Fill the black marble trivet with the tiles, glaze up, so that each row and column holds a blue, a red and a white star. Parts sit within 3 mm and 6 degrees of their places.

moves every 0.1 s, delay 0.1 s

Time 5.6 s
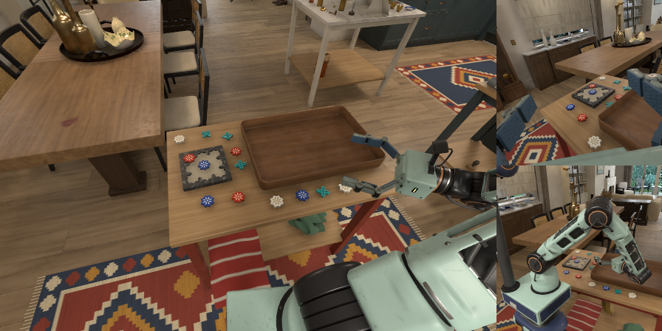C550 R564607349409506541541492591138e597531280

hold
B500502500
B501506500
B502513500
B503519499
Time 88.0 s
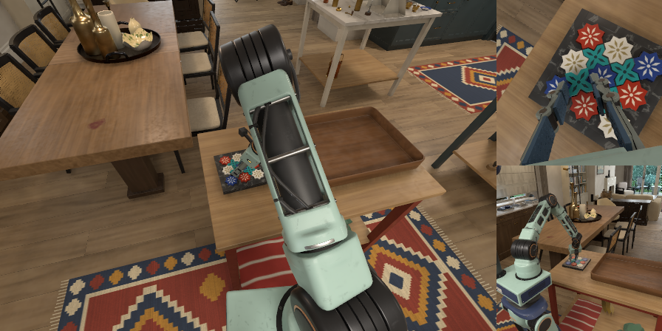C550 R490674395457587524549500587037e503541332

R500505499
R500506500e497505502
R500506500
R500504499
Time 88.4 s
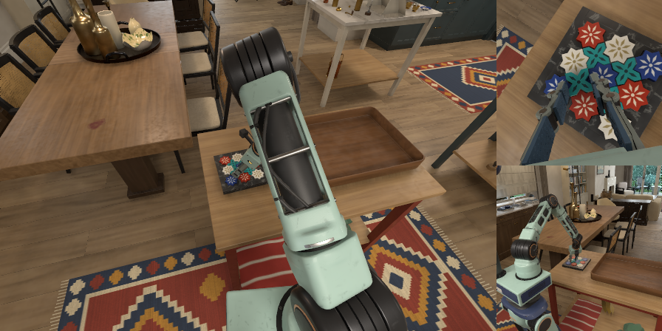C550 R490676395456587523548501588037e503543333

R500502500501500500514
R500501500501500500509
hold
hold
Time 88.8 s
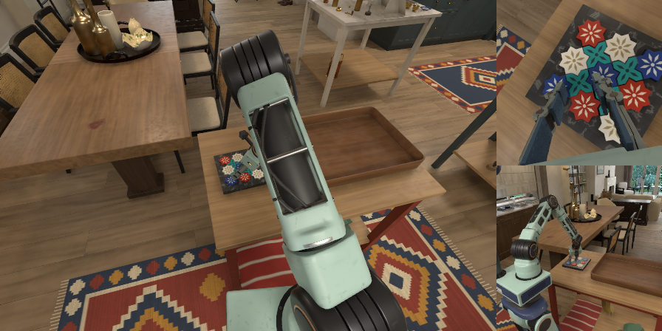C550 R490677395456587524548500588046e503543333

R500498500
R500491500
R501482501500502500540
R503470502500506500540
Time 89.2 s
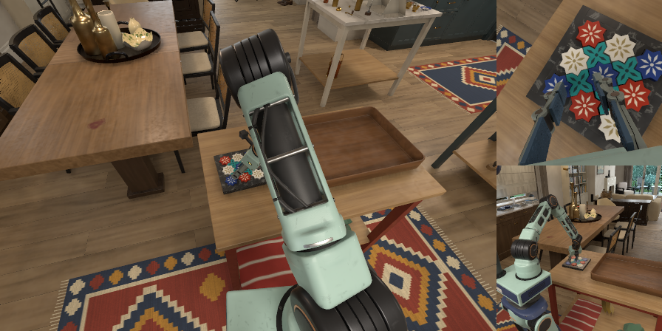C550 R490676395456587524548500588046e503542333

R504461504500510500540
R505459504500513500540
R505464505500514500540
R504473505500512500540
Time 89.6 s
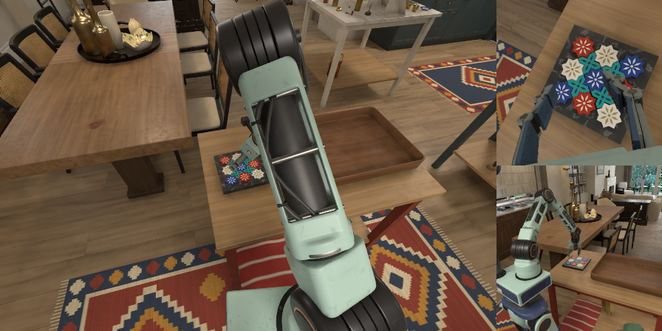C550 R492659396461587531562500579090e504528321

R503482503500508500540
R501492501500503500527
hold
R500500501500500500500
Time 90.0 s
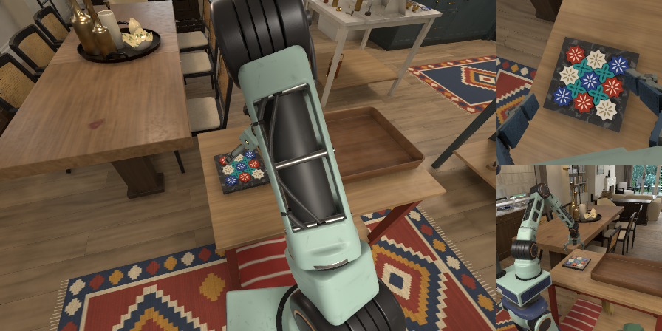C550 R493652397464587535569500572138e504525318

hold
hold
hold
hold
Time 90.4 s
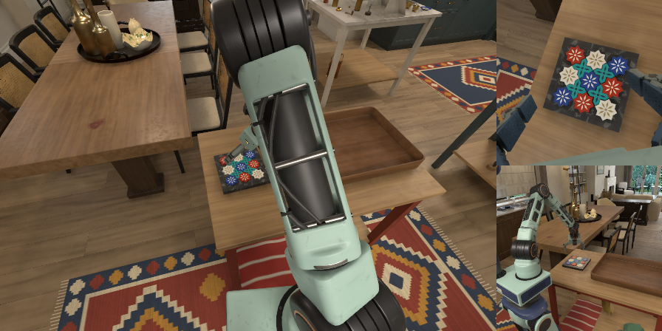C550 R493652397464587535569500572138e504525318

hold
hold
hold
hold
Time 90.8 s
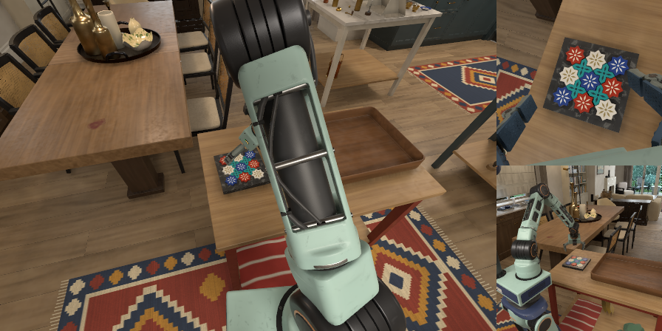C550 R493652397464587535569500572138e504525318

done
